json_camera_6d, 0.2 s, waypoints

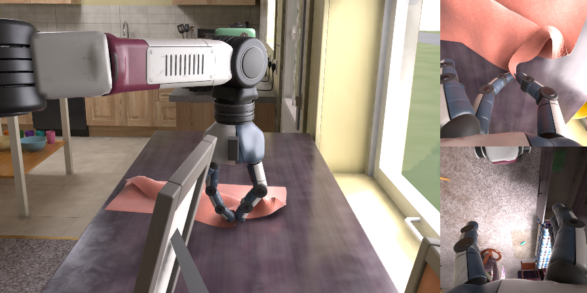R -749 90 218, -1 96 28, 100 2 -4, 126, tips 0 -75 145, 23 74 147, 0 74 147, -23 74 147. L 19 101 730, -1 96 28, 100 2 -3, 0, tips 0 12 145, 23 -97 134, 0 -4 148, -23 -96 135. Camera 1382, 1 -96 -28
{"right": {"position": [-0.749, 0.090, 0.218], "rotation": [0.043, -0.279, 0.959, 0.999, 0.019, -0.040], "gripper": 0.126, "thumb": [0.000, -0.075, 0.145], "index": [0.023, 0.074, 0.147], "middle": [0.000, 0.074, 0.147], "ring": [-0.023, 0.074, 0.147]}, "left": {"position": [0.019, 0.101, 0.730], "rotation": [0.035, -0.282, 0.959, 0.999, 0.016, -0.032], "gripper": 0.000, "thumb": [0.000, 0.012, 0.145], "index": [0.023, -0.097, 0.134], "middle": [0.000, -0.004, 0.148], "ring": [-0.023, -0.096, 0.135]}}

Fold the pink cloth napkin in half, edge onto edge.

{"right": {"position": [-0.749, 0.090, 0.218], "rotation": [0.043, -0.279, 0.959, 0.999, 0.019, -0.039], "gripper": 0.126, "thumb": [0.000, -0.075, 0.145], "index": [0.023, 0.074, 0.147], "middle": [0.000, 0.074, 0.147], "ring": [-0.023, 0.074, 0.147]}, "left": {"position": [0.019, 0.089, 0.729], "rotation": [0.044, -0.282, 0.958, 0.999, 0.020, -0.040], "gripper": 0.000, "thumb": [0.000, -0.004, 0.138], "index": [0.023, -0.089, 0.140], "middle": [0.000, 0.022, 0.132], "ring": [-0.023, -0.088, 0.139]}}
